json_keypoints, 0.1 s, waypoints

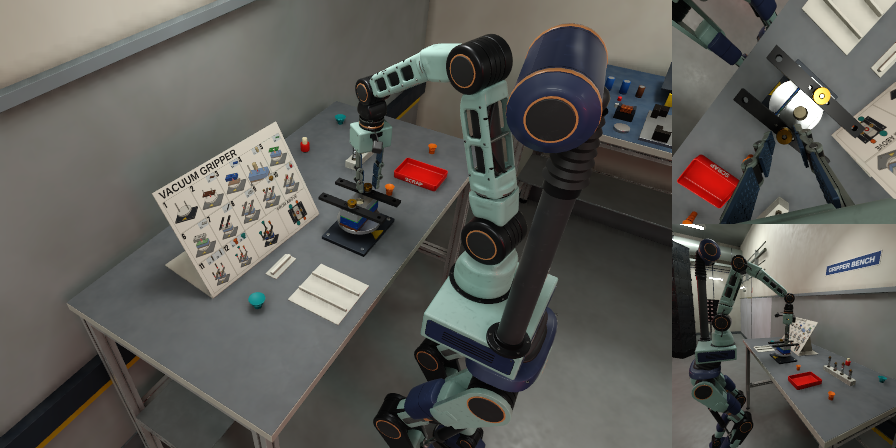R 422 -142 995, 0 0 -100, 55 84 0, 35. Base. Camera -143 887 1857, 41 -63 -65, -84 -55 0
{"arm": {"points": [421.7, -142.1, 1114.7, 407.1, -165.0, 994.6, 437.4, -118.8, 994.8]}, "base": [0.0, 0.0, 0.000]}

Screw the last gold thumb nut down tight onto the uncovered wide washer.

{"arm": {"points": [422.9, -141.9, 1114.6, 427.5, -168.7, 994.4, 418.9, -114.0, 994.7]}, "base": [-0.2, -0.4, 0.001]}
